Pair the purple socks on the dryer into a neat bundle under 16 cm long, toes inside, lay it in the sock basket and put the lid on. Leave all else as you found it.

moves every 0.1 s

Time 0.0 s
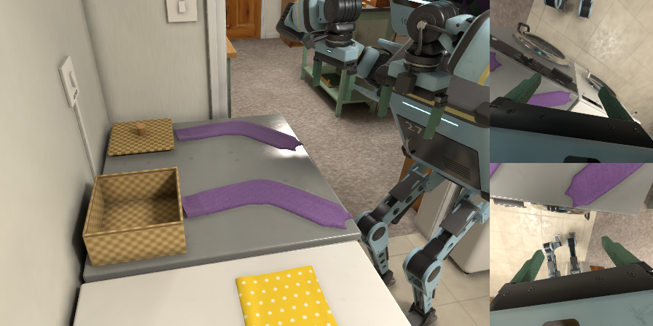C534 R557604488500600500447500585110e538573559 L585600430500600499553499415110e639566378

hold
B503502495
B511508483
B523516467
B534522451
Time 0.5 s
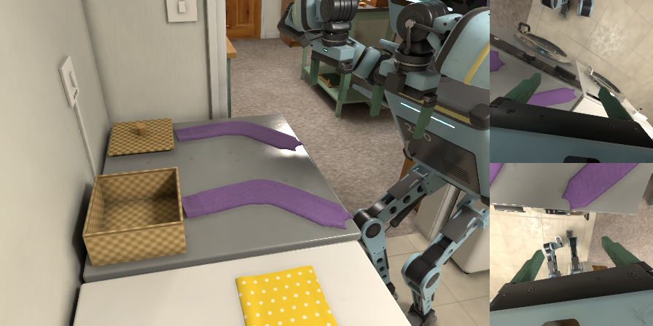C534 R554603489500600500453500588110e538573560 L578599429500600499547499412110e631566375

B541526440
B545529434
B546530433
B544528437
B538524445
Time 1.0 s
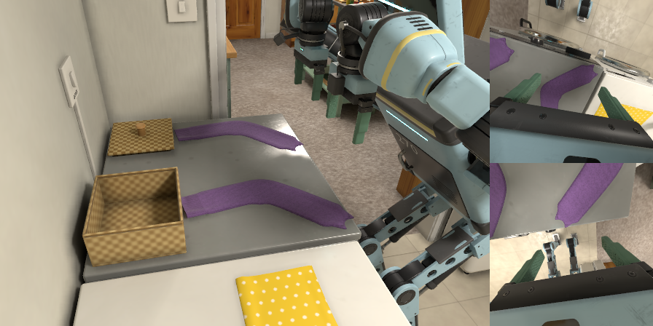C534 R539604490500600500475500597110e542573563 L548600426500600500525500403110e589566362

B529518457
B518511473
hold
hold
R500500502500500501460 L502500503500499500460 B500500500
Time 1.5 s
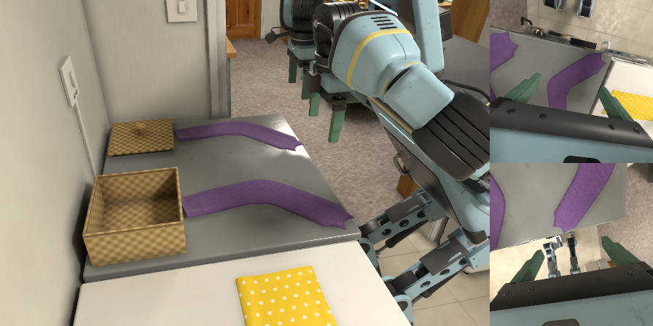C534 R536603492500600500482500598110e543573565 L541600428500600499519499402109e572566360

R487505502500501504460 L499505510501496499460
R472511503499502507460 L496512519502493497460
R461515506499503510460 L496516530502490496460
R455516508499503513460e500510508 L498518537503488495463
R451517508499503514469 L497520539504486495500
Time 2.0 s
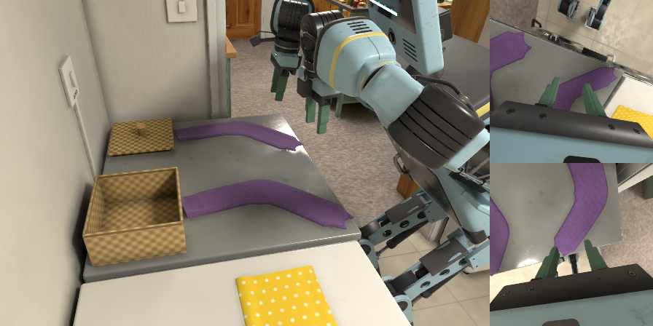C534 R518610495483599499486499599041e542578567 L539607442506600504535501406038e566567368

R450517507499503515500 L496521538504486495500
R450518507498503515500 L496520538503486495500e487504526
R450518508498503515500 L497520539503486495500e488504527
R450517508499504515500 L497519539504486495500e488507526
R451516508499504515500 L496520538504487495500e488510525
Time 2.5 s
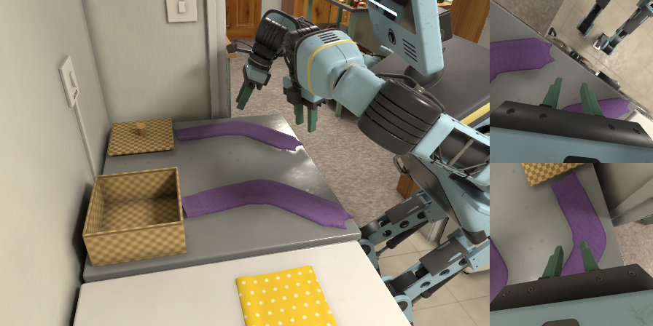C534 R491619499458591499493498600032e541585570 L538618462514598512558502419036e559570382

R451516507499503514500 L496520538504487495500e489509527
R451516508498503514500 L496520539504486495500
R451517507498503515500 L496519538504486495500
R454516507499503514500 L496519536503487496500
R463512505499502512500e496508497 L497515529503490497500
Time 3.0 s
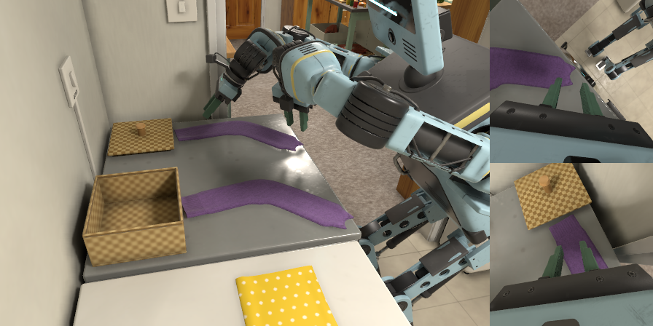C534 R466628503438578500499499600032e539592570 L536628482518596522576500435036e554576396

R474508504499502509500 L498510521502493498500
R486503502 L499505510501496499500
L500502503
hold
R500500500
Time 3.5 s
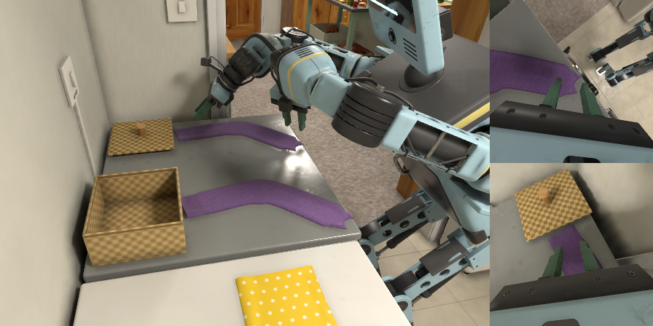C534 R461629503433574500501500600032e538594569 L535630486519595524579500439036e553578400

R499502500 L500502500
R495512497500499500500 L500512501
R491522494500498500500 L500522501
R491524495500498500500 L500524501
R494520497 L500519501500499500500e498506500
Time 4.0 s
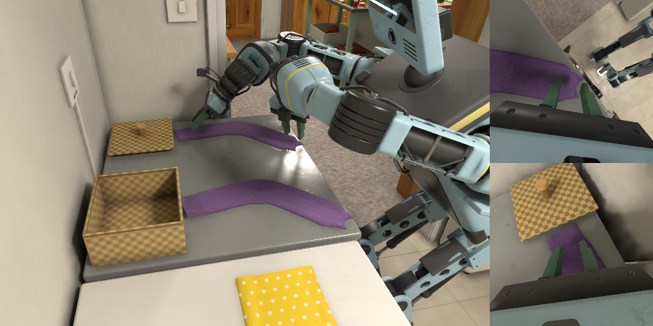C534 R457638502433574499498500600032e536597568 L535638487519595524579500439036e551581400

R498516499500499500500 L500517501e499504500
R500515499 L500514500
R500509500 L500509500
hold
R501503500
hold
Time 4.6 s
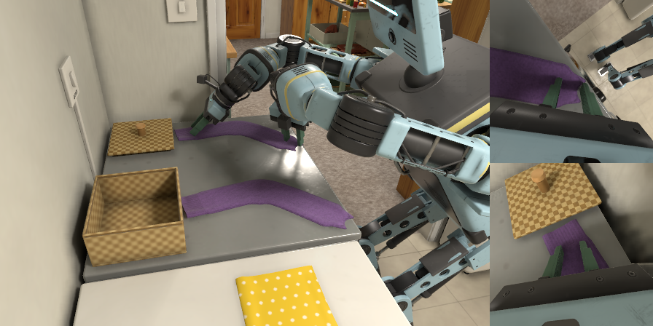C534 R457642502433574498498500600032e536600568 L536643487518595524580500439036e551583400

hold
L499502500
L499505500
hold
hold
R500502500500500499490 L497501502500500500489
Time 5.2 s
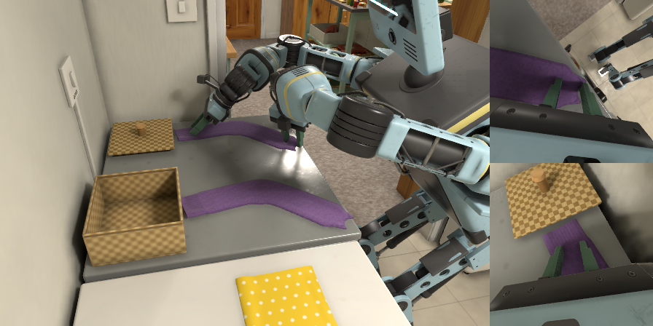C534 R457642502433574498498500600032e536600568 L535644487518595524580500439036e551584400

R500502500500500499490 L494501504500500499477
R500502500500500500490 L493501506
R500502501500500500490 L493501505500500500490
R500502501500500499491 L495501504500500500493
R500502500500500499494 L497501502500500500495
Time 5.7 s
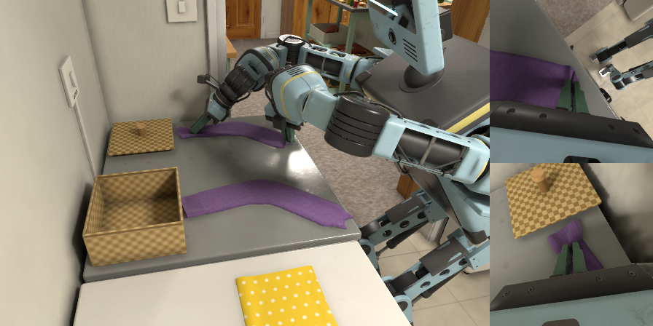C534 R457642502433574498497500600007e536600568 L532644489519595525580500440004e550585403

L498501501
R501501500 L499500501
R508499502 L501497501
R514494504 L503491501500500500490
R514484503 L505482499
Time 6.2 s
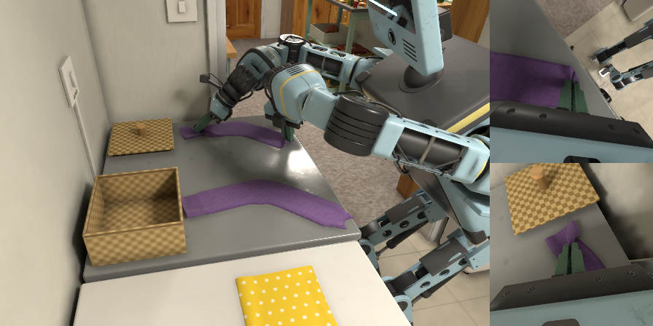C534 R460641502433574498497500600004e537599570 L532643489519595525580500439003e550585403

R511475499500500500495 L505475497
R508472497 L504473495e506483496
R505473496e501486497 L503476495
R502484498e500488496 L503485497
R501494499e500496499
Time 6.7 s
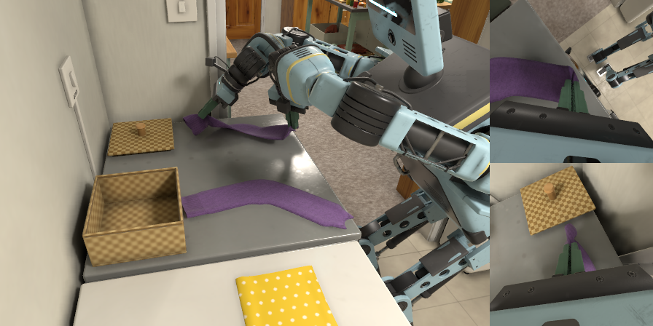C534 R464628501433574498497500600003e539593570 L534631487519595524580500440003e553578402

R500500500
hold
hold
hold
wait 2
R503492485500499500500 L504493487499500501500
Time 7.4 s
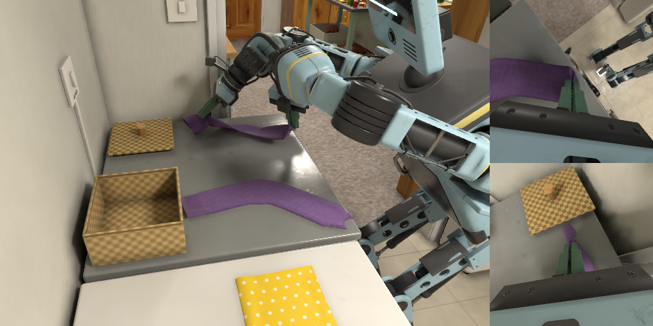C534 R464628501433574498497500600003e539593570 L535631487519595524580500439003e553578402

R508484470500498500500 L509485472497499502500
R512480457500497500500 L512480459496499503500
R513481452500496500500 L514482453495499502500e509493459
R513486449500495500500e488485464 L515487451495499503500e510496457
R514491447500495500500 L515493450495498503500
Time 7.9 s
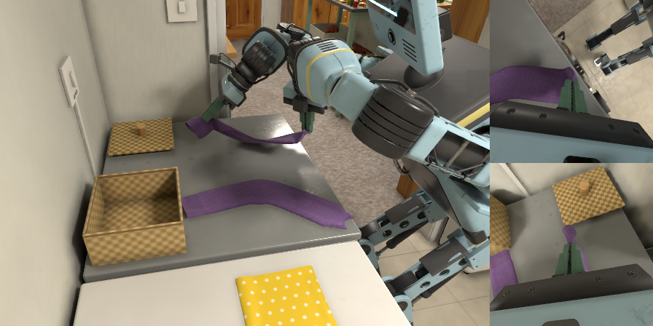C534 R471619477433574493490500600003e532587555 L541622464512598518581501441003e558572383

R515495446500495500500 L516496449494498503500e514500457
R515499446500495500500 L516499449494499503500e513507459
R514500446500495500500 L515501449494499503500
R514501446499495500500 L514502449494498503500
R511504447499495500500 L513505450495498502500
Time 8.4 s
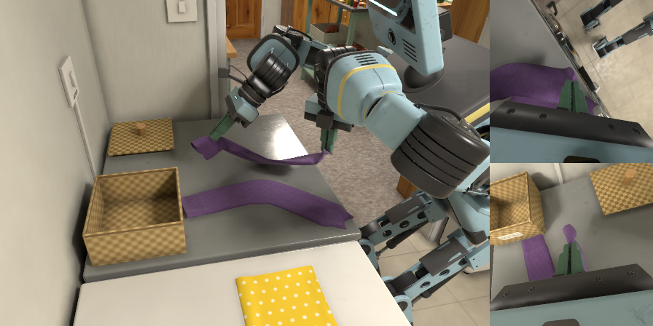C534 R478619448434574487481500598003e528584533 L549622437505599508583500444003e567573360

R506510450500496500500 L509510452496499502500
R500516455 L503516457e521512467
R495520460500499501500 L499520462e519514472
R493522466 L497523468
R492523471 L496523473
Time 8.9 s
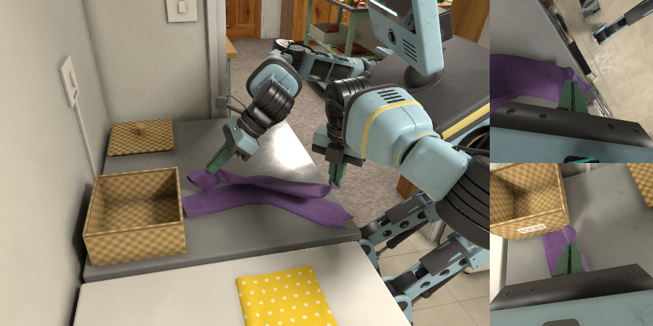C534 R477629426435574486479500598003e527589511 L550632416504600506583500444003e578581343

R492522477 L496522478
R493521482 L497521483
R494520485 L497520486
R494518487 L497518488
R496513492 L499512493
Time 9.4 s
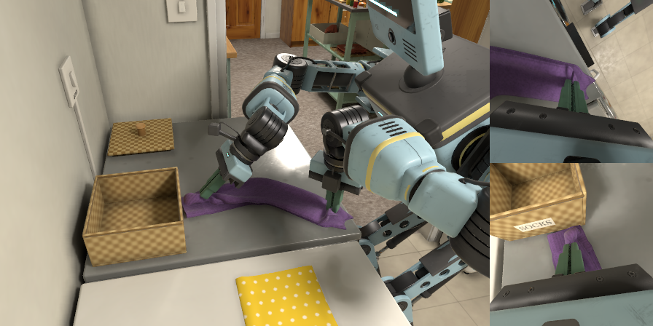C534 R474639417434574486479500598003e528596500 L548642408504600506583500444003e582588336

R499505497500500500529 L500505497499500500522
R500500500 L504499498
R500498501 L507496496500499501537
L506492495500499504500
R501497500 L503487495500500507500
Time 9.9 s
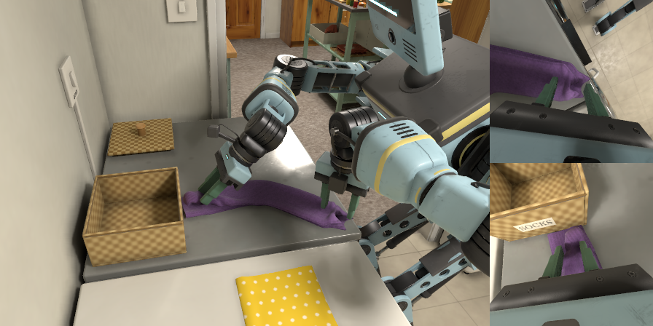C534 R474639417434574486479500598032e528596500 L550640406500600505583503445050e585589334

R504490502 L501485496500500508500
R508481503 L501487497500500508500
R510476503 L501492498
R509479504
R505487502 L499500500500500500500
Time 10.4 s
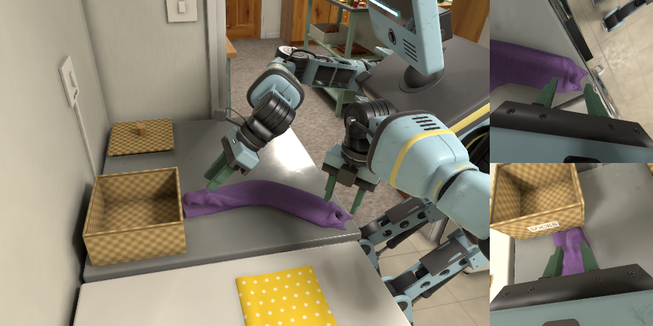C534 R478630418434574486479500598032e529591502 L551636405492599506583510445050e589587332

R502496501
L500500500
hold
R500500500497502499468
R500500500486515497500
R499500500474530494500
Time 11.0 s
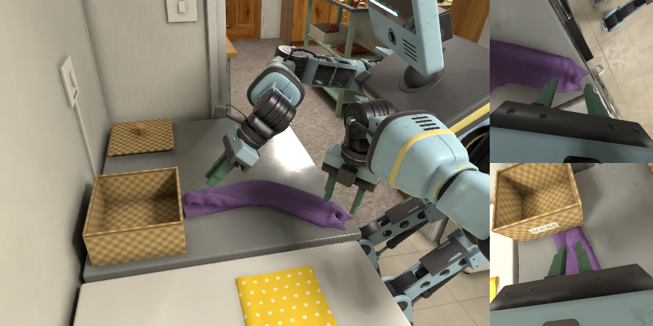C534 R478629418435574485488509599012e528591502 L551636405491599506583510445050e589587332

R500500500468537493500
R500500500467538493500
R500500500466538492500
R500500500466538492500
R500500500466539492500
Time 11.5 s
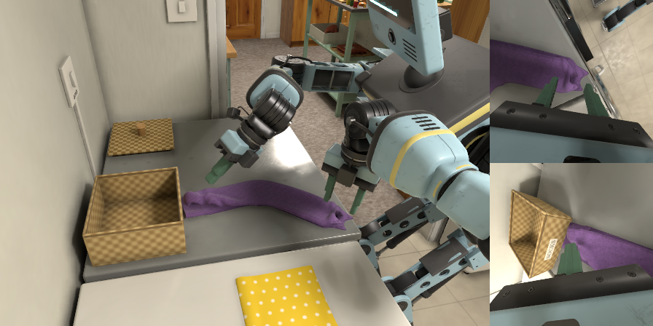C534 R478629418435575485553558562000e527597502 L551636405491599506583510445050e589587332

R498501500469536493500
R489507501481522493500
R480513501493507493500
R476515502499500493500
R477516501500499494500 L500501500
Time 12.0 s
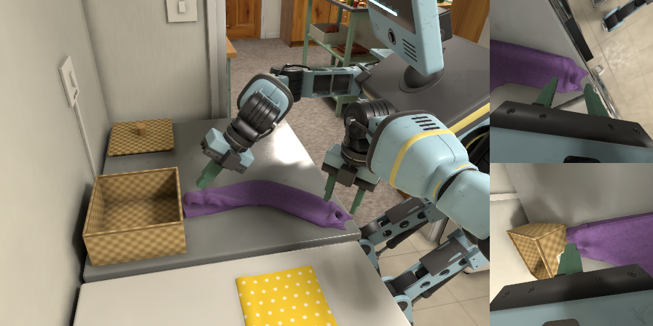C534 R471634419440579485576562521000e527603500 L551636405491599505583510445050e589587332

R482516500500499496500 L501509499e501502499
R488515499 L502517498e503505496
R492514499 L502519498e502507496
R494513499500500500513 L501516499
R497506500 L500511500
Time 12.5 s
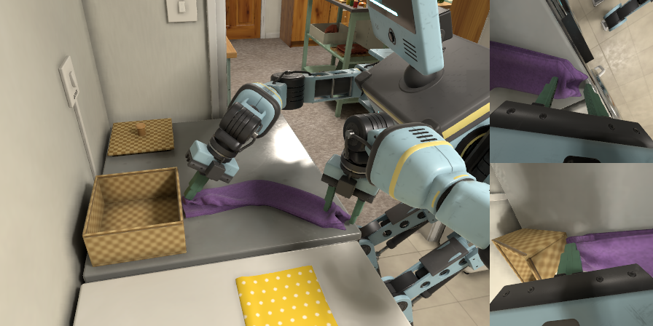C534 R464641419444581485578558522000e528606496 L551643404492599506583510445050e589589331

R501500500500500500525 L499506500500500500485
R502498501 L495503503
R503496501500500500538 L491502506500500500477
R503495501 L489502507
R503496501500500500540 L491502506500500500478
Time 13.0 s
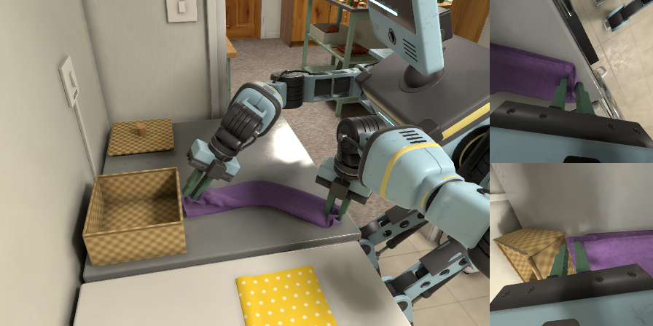C534 R465640419443581484578559522021e528606497 L548644406491599506583510445018e586590333

R505497501500500500529 L493502505
R505499501 L495503503
R502502500
R500502500 L497501500
R507496501 L491489501500497500500
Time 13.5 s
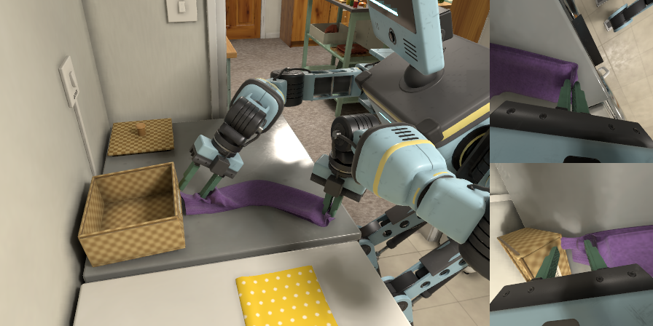C534 R467638419443581484578559522048e528605499 L546644408491599506583510445005e584590334

R516489505 L483476503500494500500
R521486517 L477466506500493500500
R523488530 L473465507499491500500e488479517
R525489540 L466466508499488500500e485478522
R528489545500499499540 L459469509499484500500e481480527
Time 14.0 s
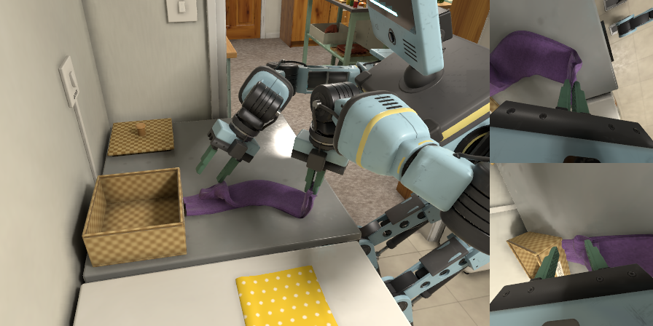C534 R478632430443581484578559522050e524603514 L533628411491600504590510458005e578581342

R527489547502497499540 L453477511500482500500
R524492548505494498540 L449487512500481501500
R520495548509490497538 L448501511499481501500
R517497548511487496500 L449512510499481501500
R515497549512486496500 L454520509499482501500e477507532
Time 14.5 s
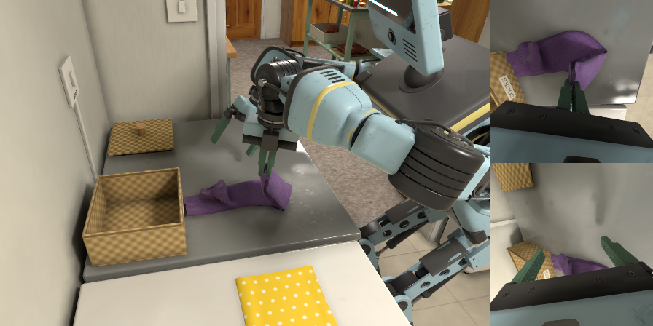C534 R490628455448584485575554539110e525601538 L507624417491600499599509490005e564578360

R514497549513485496500 L460523508499483501500e480507531
R515497549513485496500 L468523507500488501500
R515498549513485496500 L474523506500492501500
R514497549512485496500 L478523504500494501500
R514497549512485496500 L482522503500494500517
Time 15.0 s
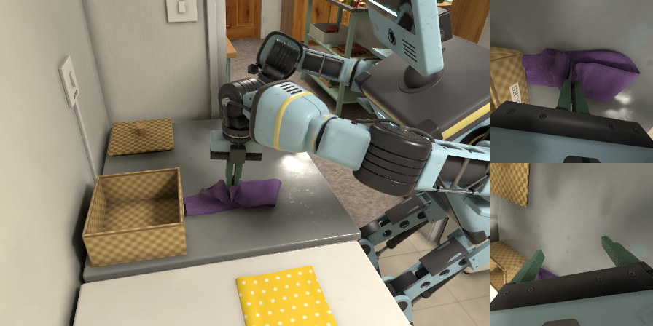C534 R498627481457590492563537568110e532599560 L490636420491599497599510511005e556584373

R514497549513485496500 L486513501
R514497550513485496500e522496535 L490504498
R514497550512485496500e525496536
R514497546511486496500
R509499528508491498500
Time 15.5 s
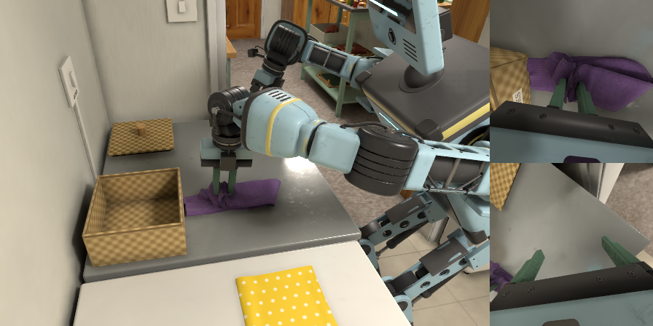C534 R506625507464593500542516589110e544598578 L486639420491600497599510514022e554587376

hold
R499500500
R499500500
hold
R501500503501499499500 L500497500
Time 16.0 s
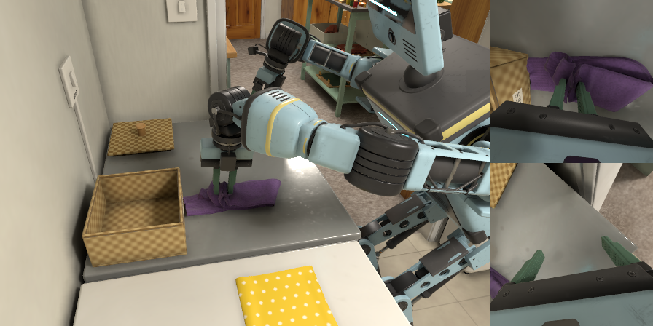C534 R506625510464593502540513591110e545598580 L486639420491599497599510514022e554587376

R506499520505494498500 L500486500
R510497537508489498500 L502474501500500500520
R511497537508489498500 L511472503500503500500
R508498527507492498500 L521478504500507500500
R504499513 L532490504500512500500e513489477
